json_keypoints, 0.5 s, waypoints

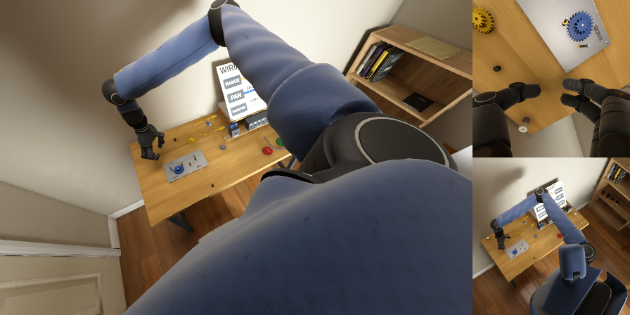R 748 -49 85, 2 1 -100, -63 78 0, 34, tips 0 -29 158, 15 28 160, -15 28 160. Base. Camera 111 -50 796, 40 -35 -85, -65 -76 0
{"arm": {"points": [745.7, -50.7, 204.8, 765.0, -69.9, 84.9, 731.0, -27.9, 84.9], "thumb": [0.0, -29.0, 158.3], "index": [15.2, 27.5, 160.1], "middle": [-15.2, 27.6, 160.4]}, "base": [0.0, 0.0, 0.000]}

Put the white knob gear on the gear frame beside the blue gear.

{"arm": {"points": [899.3, -7.8, 184.0, 910.6, -35.6, 64.6, 906.2, 18.5, 64.0], "thumb": [0.0, -29.2, 158.3], "index": [15.2, 27.7, 160.0], "middle": [-15.2, 27.7, 160.3]}, "base": [-0.2, 0.0, 0.000]}
